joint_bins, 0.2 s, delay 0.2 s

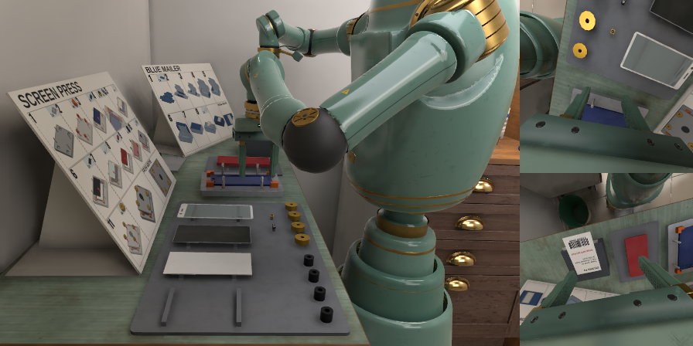R joints 79 75 -66 138 131 -119 102, 340 -300 183, 0 0 -100, 0 100 0, 110. L joints 62 24 -69 117 112 -136 52, 380 71 75, 0 -1 -100, 99 14 0, 56. Torso joints 302. Base. Camera 429 876 334, -6 -95 -31, -100 5 5

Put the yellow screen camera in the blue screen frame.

128 128 128 128 128 128 128 255 123 133 133 134 129 125 100 117 128 128 128 128
